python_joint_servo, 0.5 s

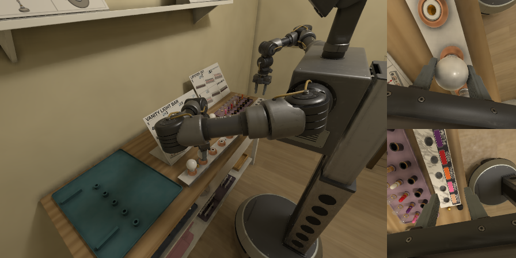R joints 115 68 -121 130 -78 2 62, 373 -421 181, 0 0 -100, -100 4 0, 45. L joints 78 34 -93 114 -84 -13 41, 443 220 77, 0 -1 -100, -78 62 0, 51. Torso joints 773. Base. Camera 65 755 722, 50 -63 -59, -81 -58 -7
right.servo_j([2.002, 1.185, -2.113, 2.272, -1.360, 0.030, 1.087])
right.gripper.move(0.045)
left.servo_j([1.362, 0.599, -1.628, 1.990, -1.473, -0.227, 0.714])
left.gripper.move(0.051)
torso.move(0.773)
base.move(0.000, 0.000, 0.000)

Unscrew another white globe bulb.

right.servo_j([2.003, 1.184, -2.112, 2.273, -1.360, 0.030, 1.089])
left.servo_j([1.360, 0.596, -1.625, 1.994, -1.482, -0.232, 1.778])
left.gripper.move(0.048)
